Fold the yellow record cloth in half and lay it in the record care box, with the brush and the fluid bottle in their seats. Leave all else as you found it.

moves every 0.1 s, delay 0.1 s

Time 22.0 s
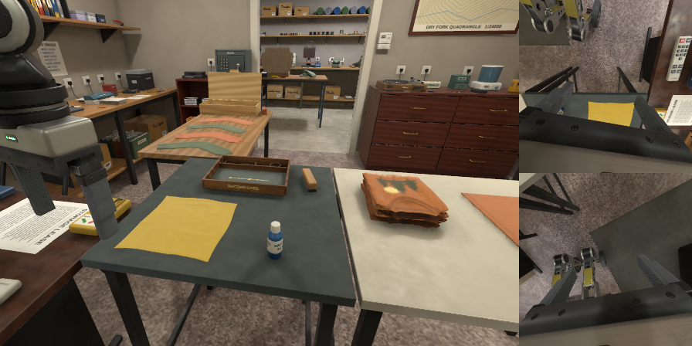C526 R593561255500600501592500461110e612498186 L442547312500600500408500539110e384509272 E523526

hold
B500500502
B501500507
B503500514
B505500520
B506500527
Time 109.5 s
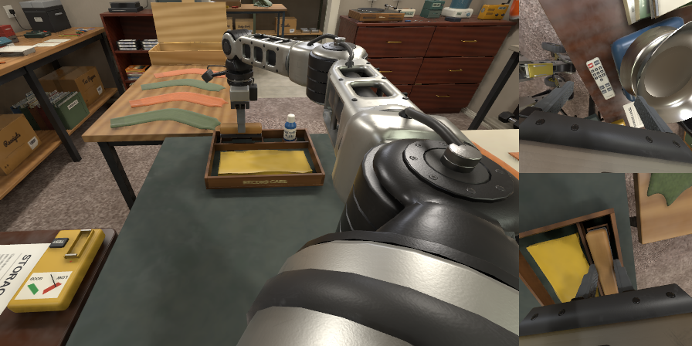C539 R487587409499600499496501600029e530530351 L407556215489599508415486552110e405525143 E441539

R500504500
R500504500
R500504500
R500504500
R500504499
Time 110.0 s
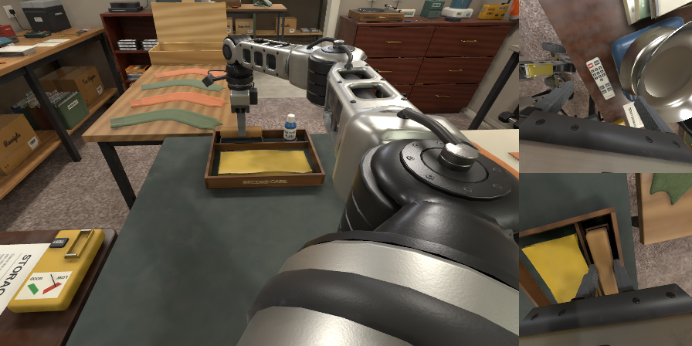C539 R488590409499600499496501600029e530531351 L407556215489599508415486552110e405525143 E441539

R500505499
R500505500
R500505500
R500504500
R500504500
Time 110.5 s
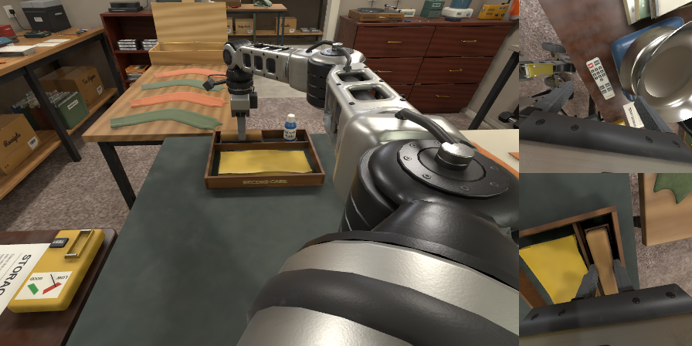C539 R487592409499600499496501600029e530532351 L407556215489599508415486552110e405525143 E441539

R500505501
R500505501
R500500500
hold
hold
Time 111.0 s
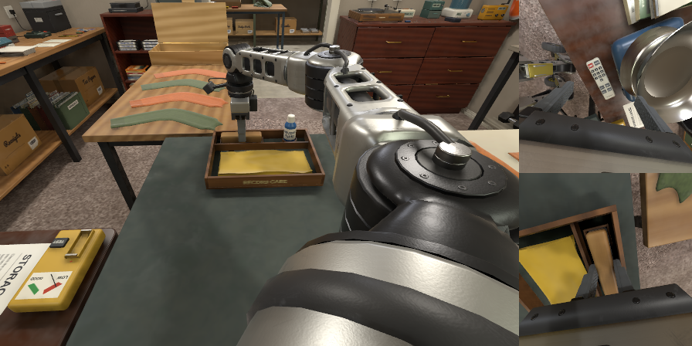C539 R488594409500600499496501600029e530533351 L407556215489599508415486552110e405525143 E441539

hold
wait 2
R500500500500500500515
R500500500500500500505
hold
R500500500
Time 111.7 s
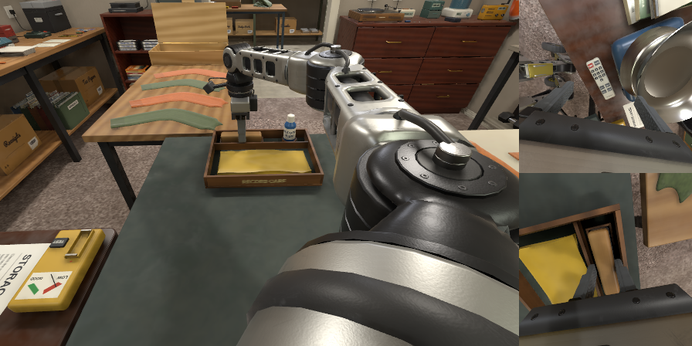C539 R488594409499600499496501600034e530533351 L407556215489599508415486552110e405525143 E441539

hold
R500498500
R500496500
R500492500
R501489499500500500505
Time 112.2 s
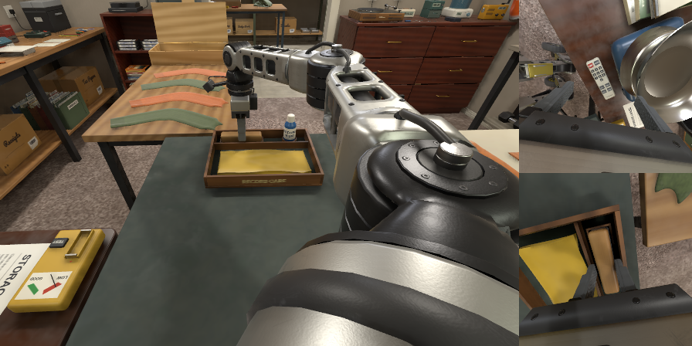C539 R487592409499600499496501600034e530533351 L407556215489599508415486552110e405525143 E441539

R501485499
R501481500
R500485500500500500497
hold
R500499500
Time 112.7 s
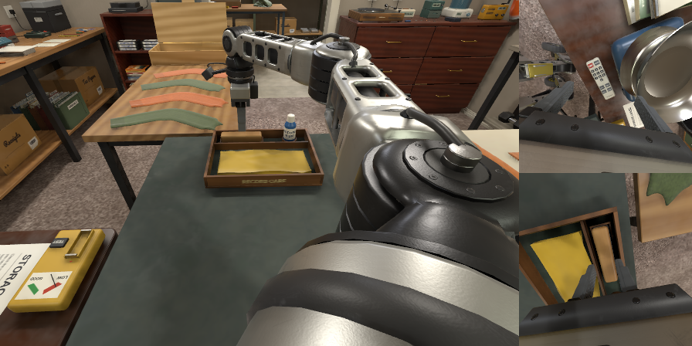C539 R488585408499600499496501600036e531530351 L407556215489599508415486552110e405525143 E441539

hold
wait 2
R500491497500500500513
R501482494501500500530
R502477492
R503477490500500500513
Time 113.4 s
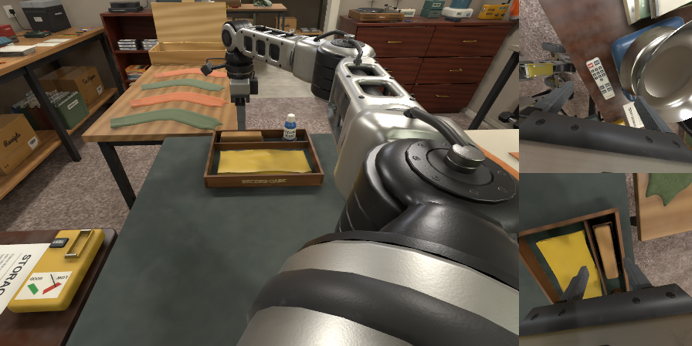C539 R488582407499600499496501600063e533529351 L407556215489599508415486552110e405525143 E441539

R504480488
R505484486500501499506
R507487483500502499500
R508489481500502500506
R510490480499503500500
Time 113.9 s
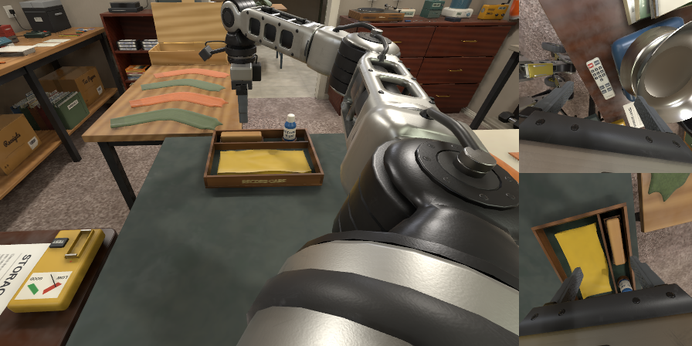C539 R491570400500600501497499600085e541527349 L407556215489599508415486552110e405525143 E441539

R512492478499505500506
R515493475499506500500
R517493473499506500505
R517495473500506500500
R517497473500507500505
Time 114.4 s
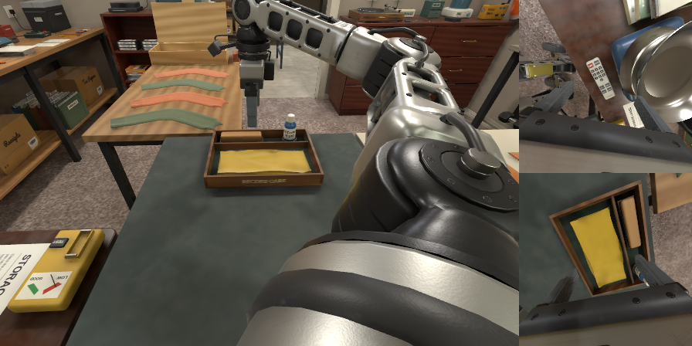C539 R498566387500600500506500600102e554529346 L407556215489599508415486552110e405525143 E441539

R517498474499507500500
R517498475499507500503
R517499478499506500500
R515499481499505500500
R509500488499503500500
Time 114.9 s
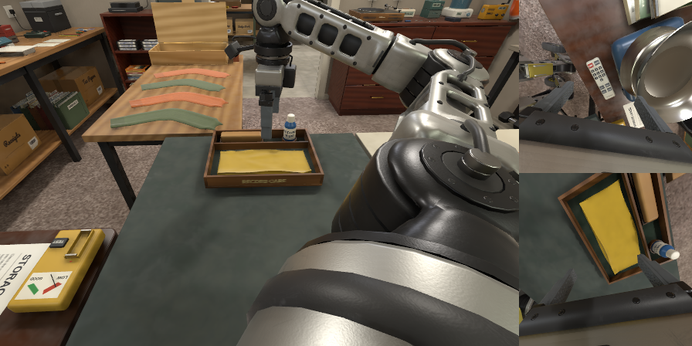C539 R507564373500600501519499598110e567531339 L407556215489599508415486552110e405525143 E441539

hold
hold
hold
hold
hold
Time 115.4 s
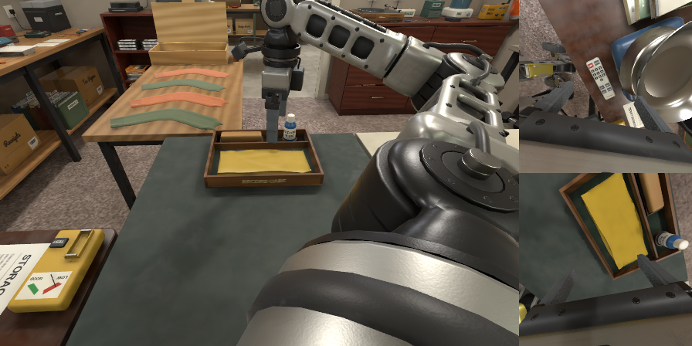C539 R510564370500600500522500598110e570532337 L407556215489599508415486552110e405525143 E441539

hold
hold
hold
hold
hold
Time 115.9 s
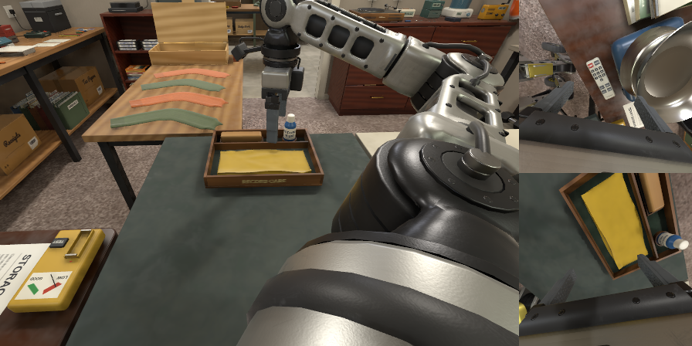C539 R510564370500600500522500598110e570532337 L407556215489599508415486552110e405525143 E441539

hold
hold
hold
hold
hold
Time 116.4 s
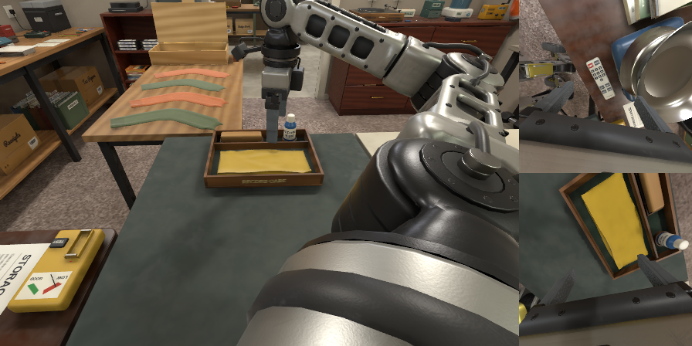C539 R510564370500600500522500598110e570532337 L407556215489599508415486552110e405525143 E441539

done
